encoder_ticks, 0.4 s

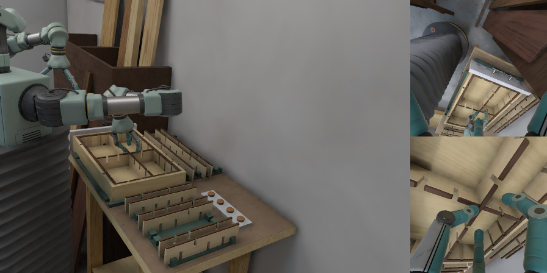R joints 98 51 -105 137 -138 105 -96, 394 -239 88, 20 -12 -97, 85 -48 23, 55, tips 0 -8 147, 43 24 147, -42 25 147. L joints 101 39 -74 113 -124 137 53, 423 170 265, 0 0 -100, 89 45 0, 142, tips 0 109 127, 95 -55 129, -95 -55 129. Torso joints 383. Base. Camera -713 -1085 715, 85 38 -37, 44 -89 11
3160,2627,856,3604,477,3240,953,55,0,-8,147,43,24,147,-42,25,147,3202,2488,1211,3330,636,3609,2648,142,0,109,127,95,-55,129,-95,-55,129,383,0,0,2048

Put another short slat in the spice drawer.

3212,2721,877,3640,527,3269,939,54,0,-8,148,42,24,147,-42,25,147,3202,2487,1212,3330,636,3610,2649,142,0,109,127,96,-55,128,-96,-55,128,383,0,0,2048
